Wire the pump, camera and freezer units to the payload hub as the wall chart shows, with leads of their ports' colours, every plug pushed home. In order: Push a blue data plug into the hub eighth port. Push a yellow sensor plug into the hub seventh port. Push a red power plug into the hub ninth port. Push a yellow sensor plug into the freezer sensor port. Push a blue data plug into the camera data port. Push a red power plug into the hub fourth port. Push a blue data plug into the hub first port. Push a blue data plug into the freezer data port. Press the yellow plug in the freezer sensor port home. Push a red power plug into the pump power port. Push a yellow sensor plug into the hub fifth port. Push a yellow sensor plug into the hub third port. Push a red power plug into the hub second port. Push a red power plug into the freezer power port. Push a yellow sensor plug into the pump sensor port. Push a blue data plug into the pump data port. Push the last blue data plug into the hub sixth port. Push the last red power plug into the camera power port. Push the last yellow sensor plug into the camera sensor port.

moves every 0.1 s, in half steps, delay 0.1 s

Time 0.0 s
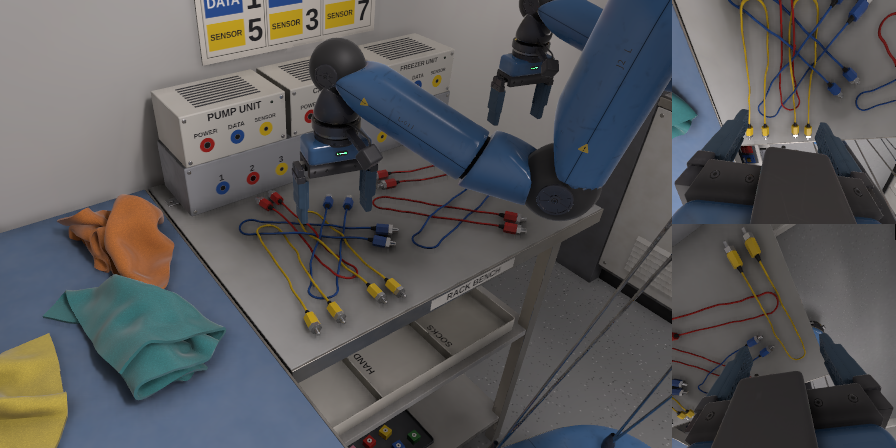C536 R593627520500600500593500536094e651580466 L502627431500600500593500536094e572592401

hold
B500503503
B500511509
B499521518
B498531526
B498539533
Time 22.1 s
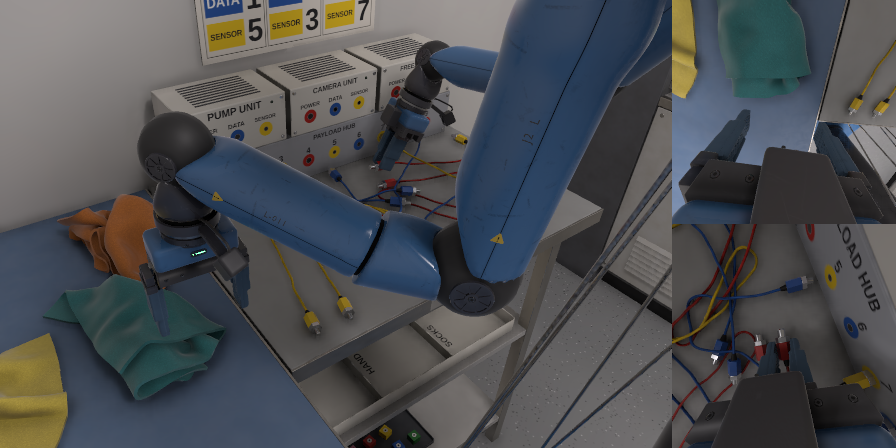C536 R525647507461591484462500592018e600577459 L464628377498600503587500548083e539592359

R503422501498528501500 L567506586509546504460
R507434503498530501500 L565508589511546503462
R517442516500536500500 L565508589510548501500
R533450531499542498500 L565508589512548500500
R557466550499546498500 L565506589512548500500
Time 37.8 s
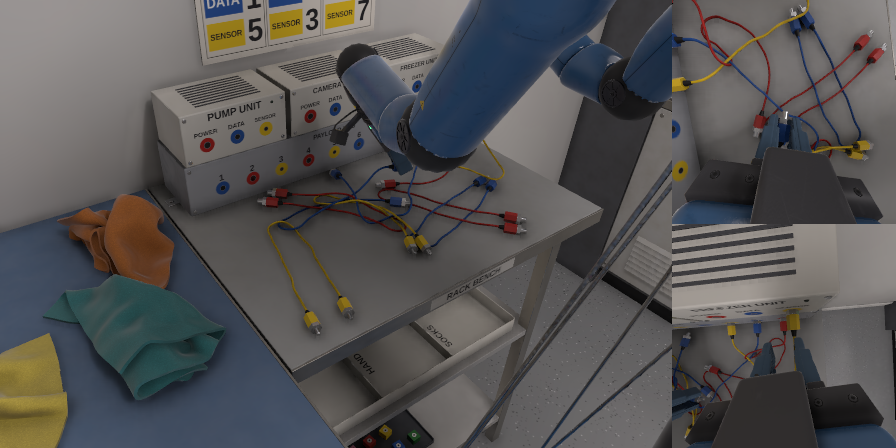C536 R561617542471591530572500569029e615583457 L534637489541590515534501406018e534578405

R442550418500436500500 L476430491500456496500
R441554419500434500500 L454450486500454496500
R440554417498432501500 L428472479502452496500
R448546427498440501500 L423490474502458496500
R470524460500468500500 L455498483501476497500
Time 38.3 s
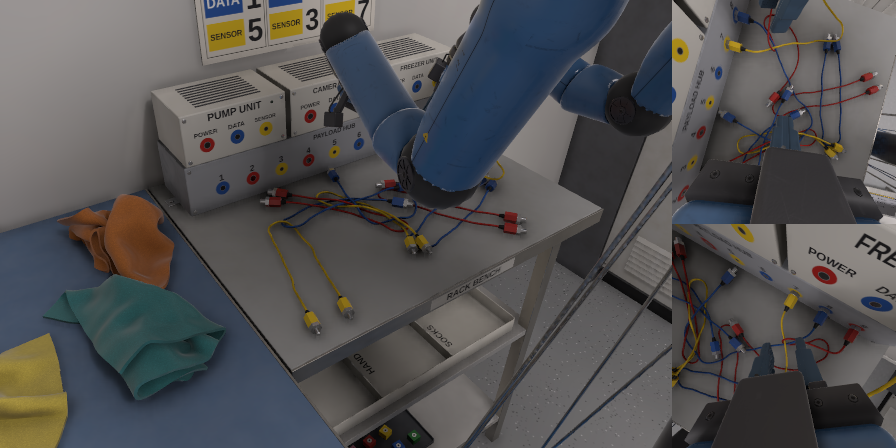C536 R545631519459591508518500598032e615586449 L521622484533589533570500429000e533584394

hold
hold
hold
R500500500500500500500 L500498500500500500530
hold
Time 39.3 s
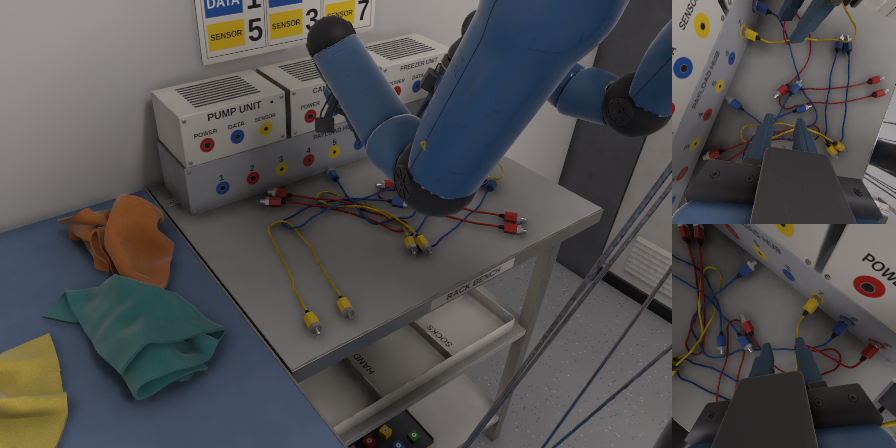C536 R543633516459591505510499600032e614586449 L518622483532588535575500434030e532585391

hold
hold
hold
R513482483 L490512511500482500500
R526464470500502500500 L480524524498462501500
R539450471501514502500 L475534532497448502500
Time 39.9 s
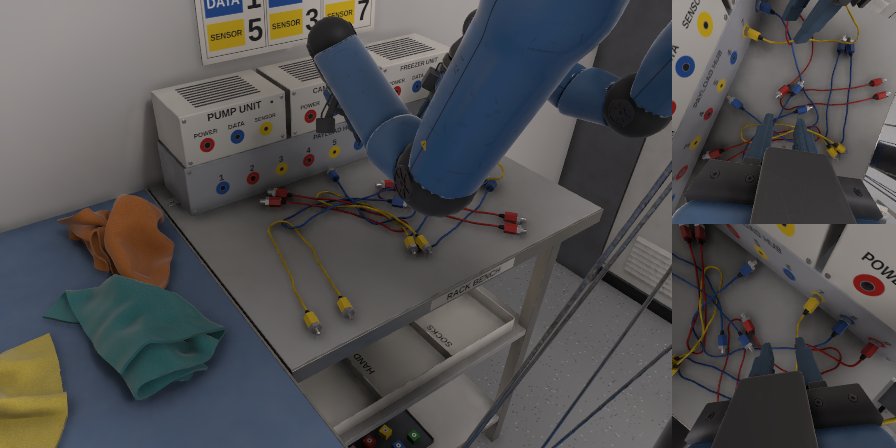C536 R544632514459591505510500599032e615587448 L517623484530588537578499438030e533585391

R547444481500532504500 L470542539498438504500
R551442499501550509500 L465546543499434503500
R550442516502562511500 L463544544498434501500
R547448523502562508500 L466542540498436501500
R541456524504558507500 L471538537498444501500
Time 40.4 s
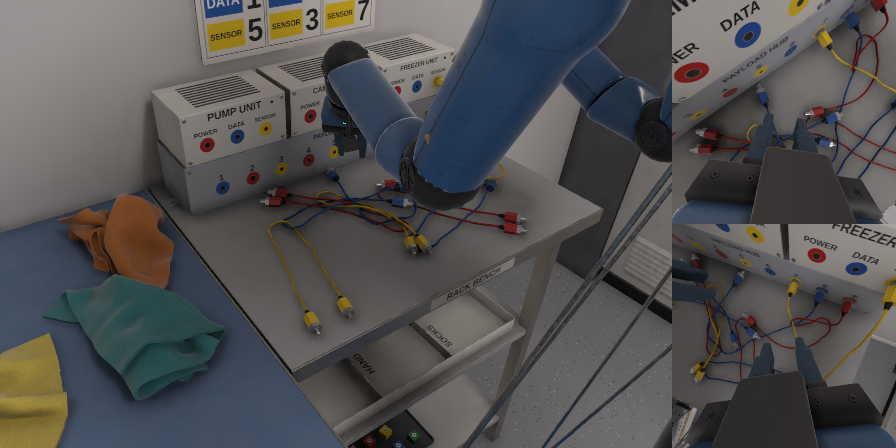C536 R556616512458588521544500590032e624591437 L508635495505590544600499490030e534583395

R533464520506548506500 L474530530498454501500
R526470515505538504500 L480524524498462501500
R521478511502530503500 L485518518498470501500
R516484507501522502500 L488512512498478501500
R509492504 L494506506
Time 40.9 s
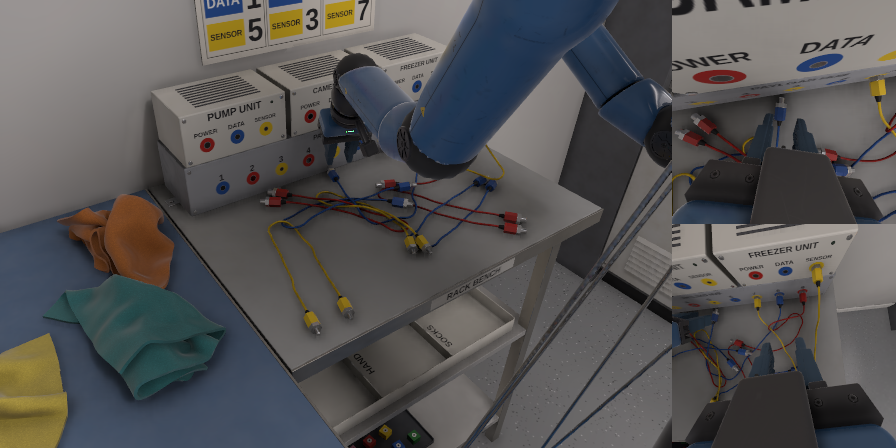C536 R565607517467585540578501563032e626591434 L502643503487591540595500532030e534579404

R501496502502502499500
hold
R500500500
R502500499
hold
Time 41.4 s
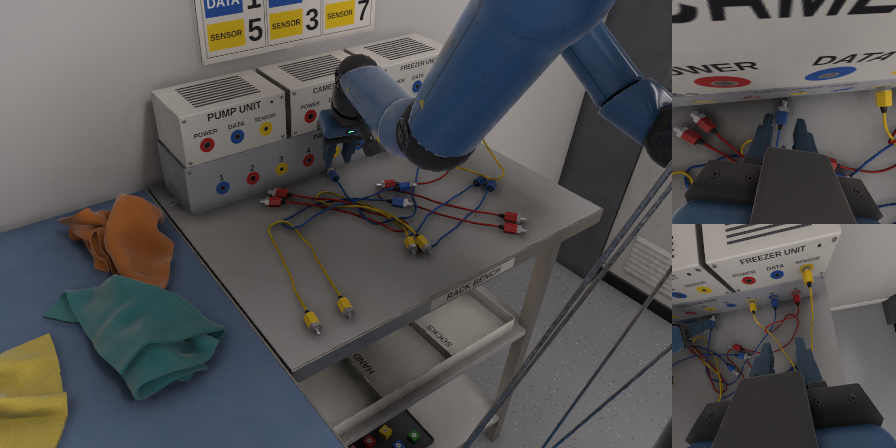C536 R566606517469585543581500559032e626591434 L501644504485591539593500536030e533578405

L499506503
L497520507500504500500
L495530508500506500500
L497532507500506500500
L498530504
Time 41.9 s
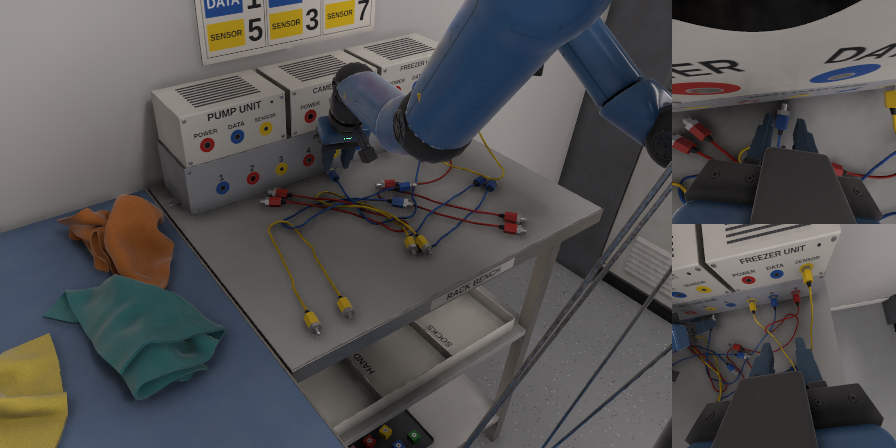C536 R566606517469585543580500559032e626591434 L501649505486591539594500533030e532576407

L498524501
L500518500
L500512500
L500508500502500499470
hold
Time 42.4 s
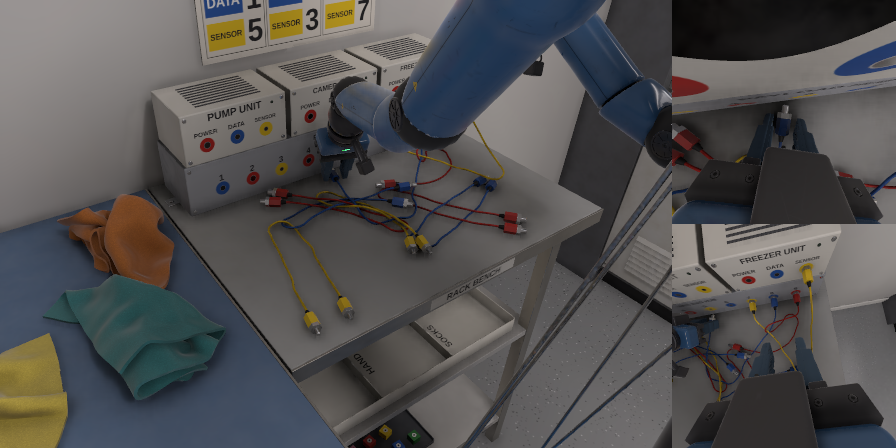C536 R566606517469585543580500559032e626591434 L500655505486591540595500532030e531573411

L500502500
hold
hold
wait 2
L509480488
L519456474
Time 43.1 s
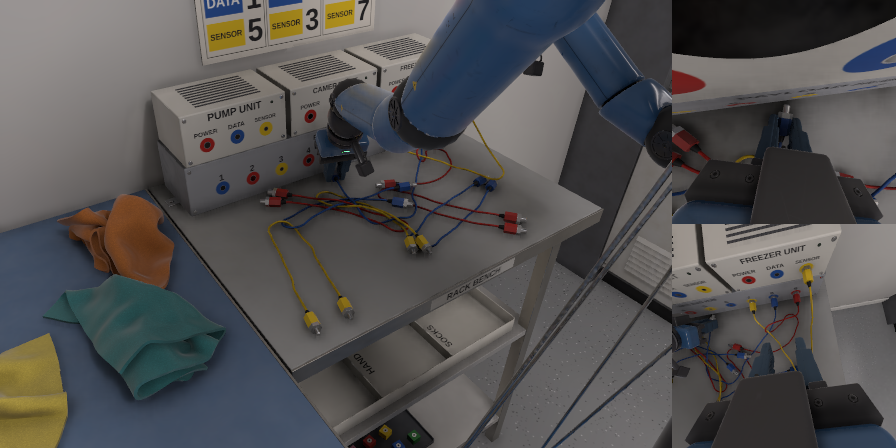C536 R566606517469585543580500559032e626591434 L500655505487591540595500532018e531573411

L522442470500494500500
L521434473498488501500
L518432484498482501500
L515432498500478500500
L516430514500474500500
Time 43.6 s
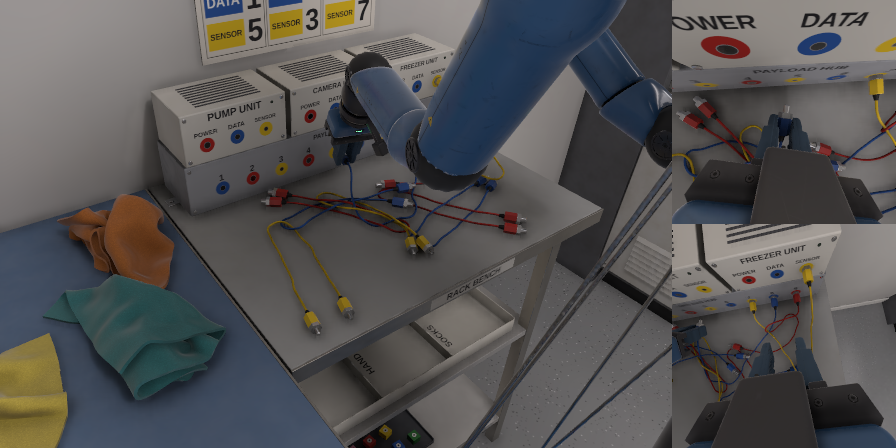C536 R566606517469585543580500559032e626591434 L505640499483591539592500540018e537581400

L513428525500472500500
L507440531500478500500
L498458532500486500500
L491478527500492500500
L486492523
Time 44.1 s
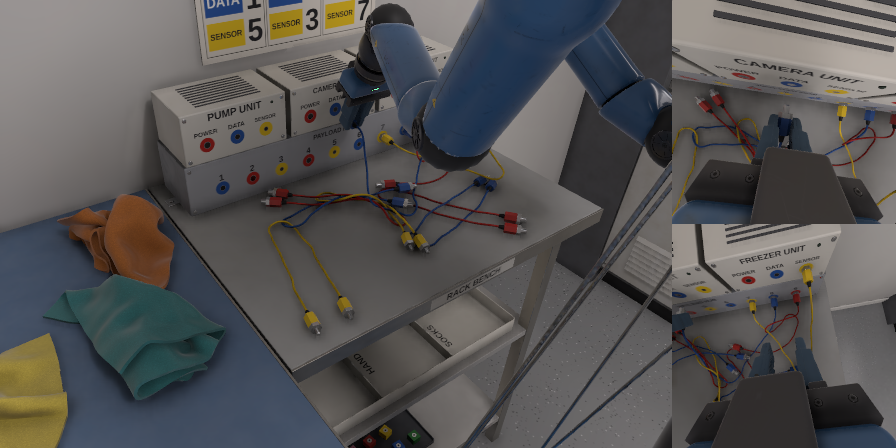C536 R566606517469585543580500559032e626591434 L508623505475591534581500558018e538577407

hold
L497498502
hold
hold
L501498502
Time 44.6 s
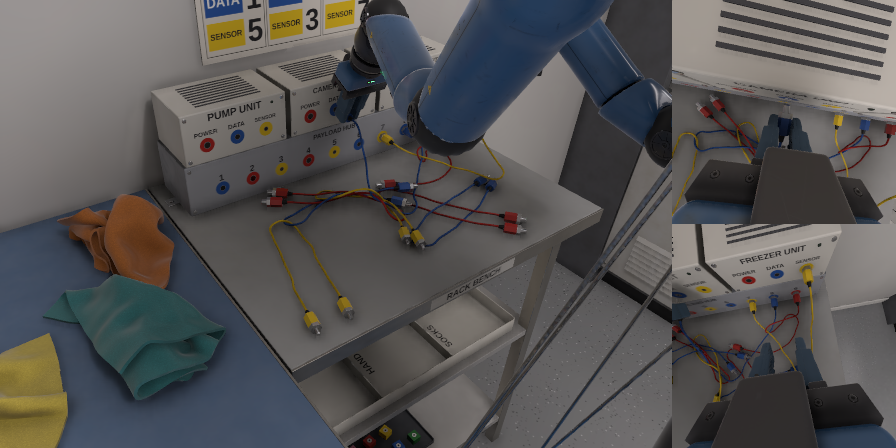C536 R566606517469585543580500559032e626591434 L506622508475591534580500559018e537575410

L499498506
L495500510
L492500510
L493498511
L490498514
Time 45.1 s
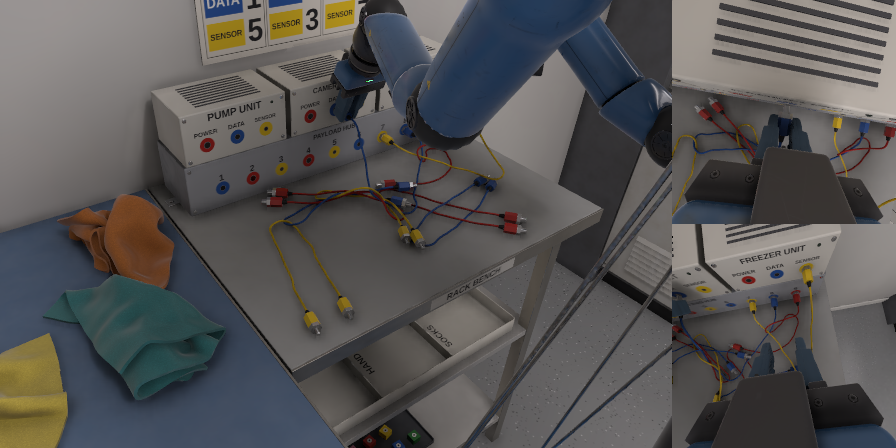C536 R566606517469585543580500559032e626591434 L505622510475591534581500559018e536574412

L488496519501502502500
L484496524504502502500
L483496529
L484494527
hold
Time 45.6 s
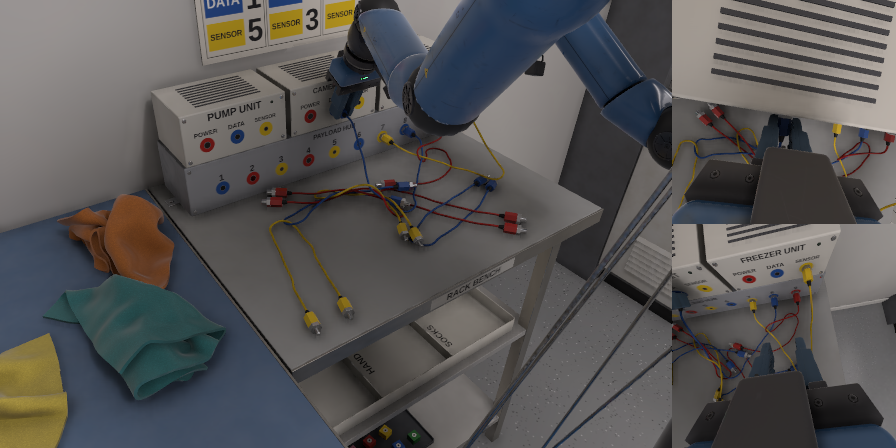C536 R567605516469585543580500559032e626591434 L503622512475591533581501559018e535570416

L494496513504500502500
L500498504503500501500
L501498502
hold
hold
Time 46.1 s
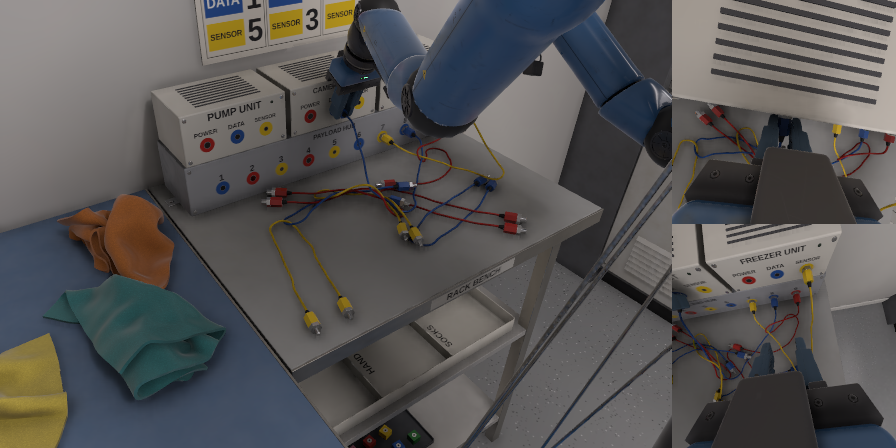C536 R566606517469585543580500559032e626591434 L503622512475591533581500559018e535571415

L500498504
L500498504500500500511
hold
hold
L500498504503502501500
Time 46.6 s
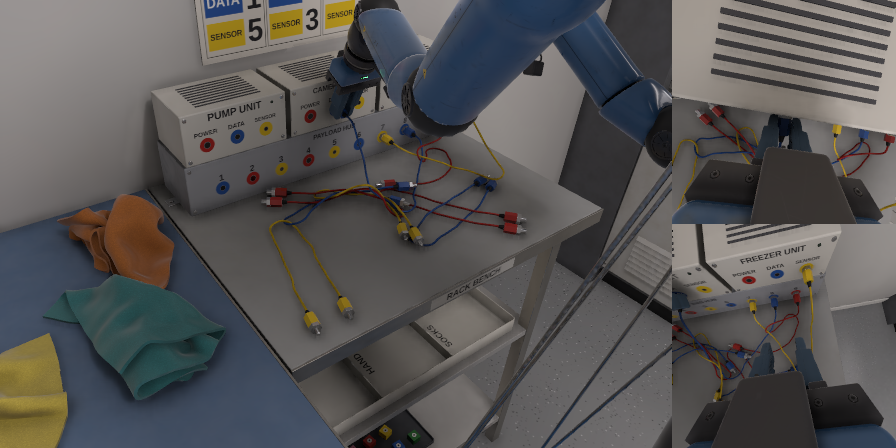C536 R566606517469585543580500559032e626591434 L503622512475591533580501559018e535571415

L501500502
hold
hold
L508488486
L518474472
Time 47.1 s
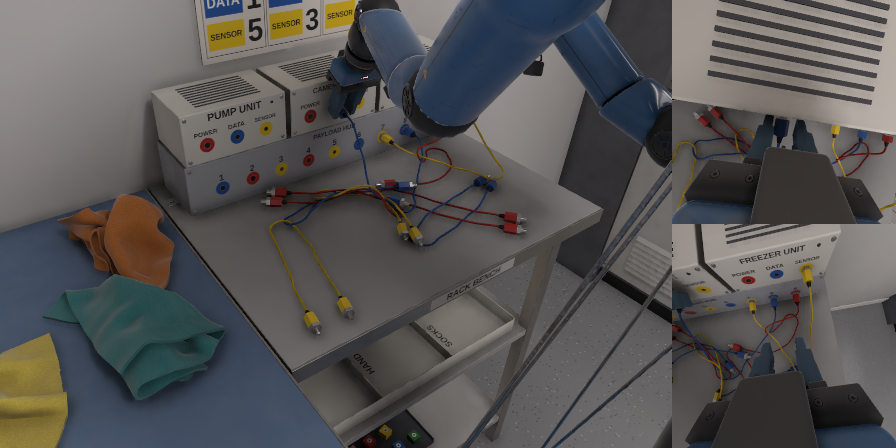C536 R566606517469585543580500559032e626591434 L503622513475591534581500559029e535571415

L517472463500494500500
L512478458500488500494
L492498453501474497500
L466520448502458496500
L447538444503446498500
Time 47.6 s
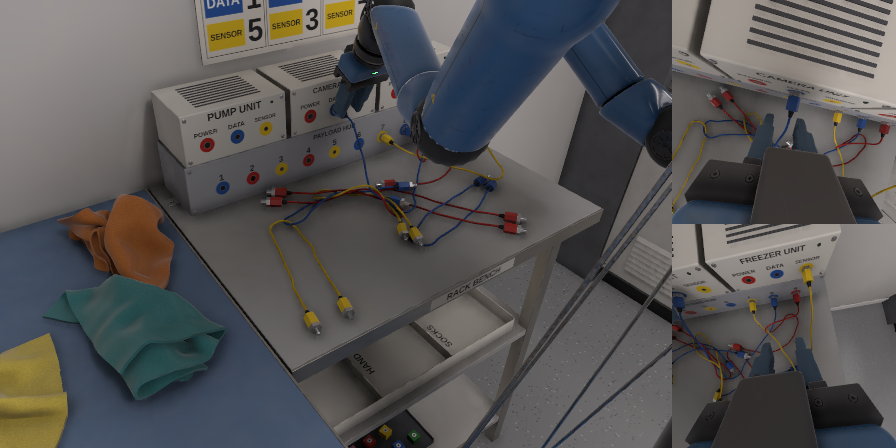C536 R566606517469585543580500559032e626591434 L505617502472591532574499567029e538577407

L438550442503438498500
L435554444503436498500
L438552444504440500500
L441548454504446500500
L446548470503456501500
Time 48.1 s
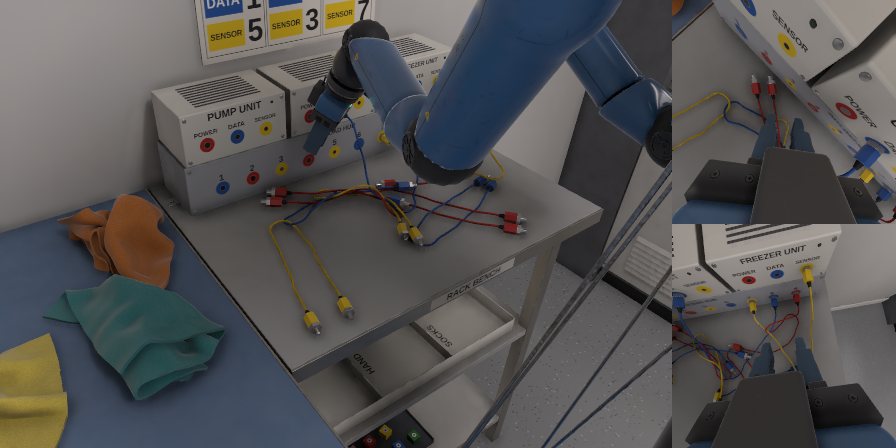C536 R566606517469585543580500559032e626591434 L489630487460590516526495596023e535580401

L458542493501472502500
L469538514500486500500
L477530524
L484520519
L492510510
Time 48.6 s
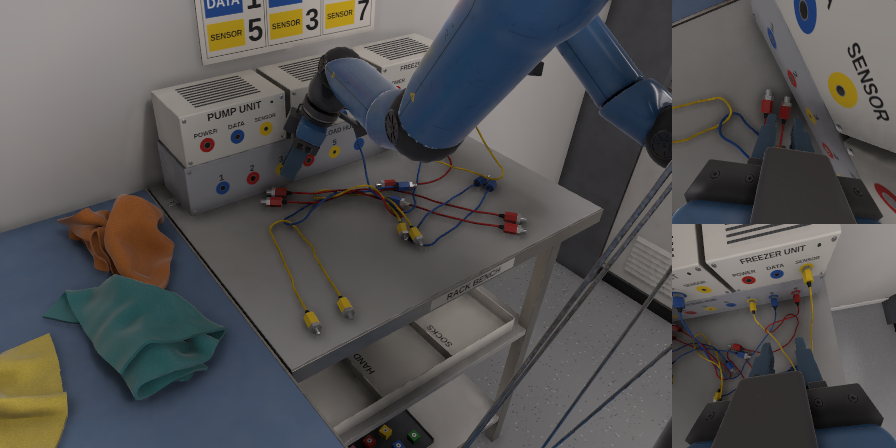C536 R566606517469585543580500559032e626591434 L478642486458590507502494600023e530575408

L498502504
hold
hold
L494512499501498509500
L490524499501494521500
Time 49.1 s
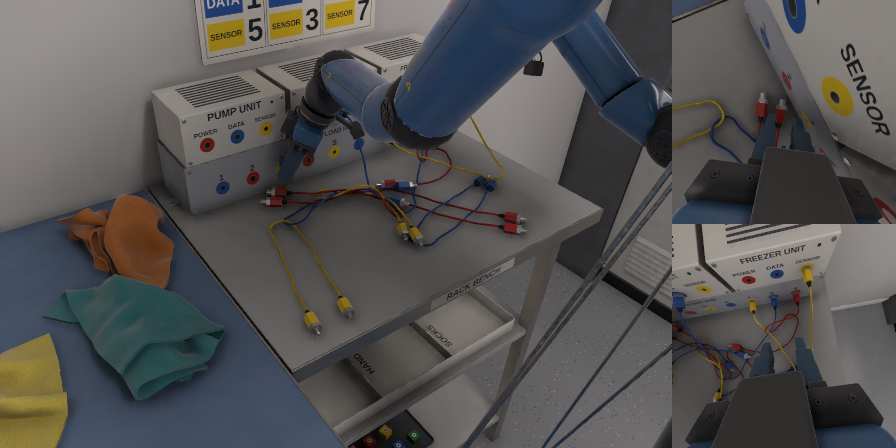C536 R566606517469585543580500559032e626591434 L476643487458590507503494600023e528573410

L487528498500494523500
L488530500500496519500
L494528501500498512500
L499524498501498506500
L499518498
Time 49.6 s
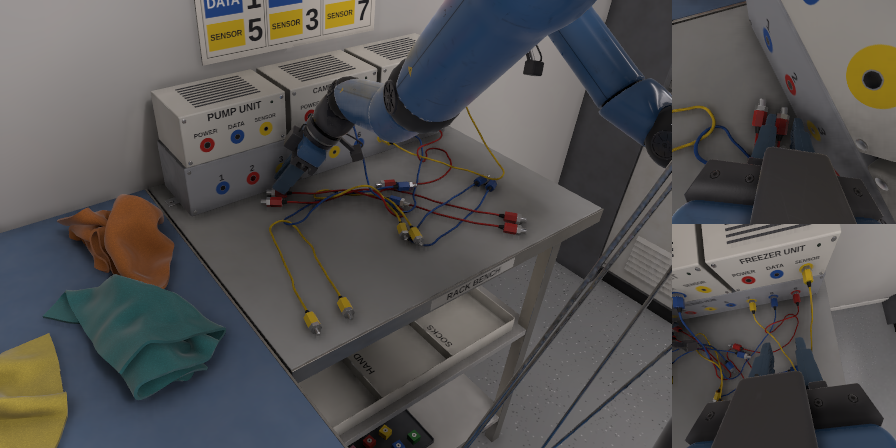C536 R566606517469585543580500559032e626591434 L474651487443582505499494600023e529569415

L500512500500500500477
L500504500
L502502499
hold
hold
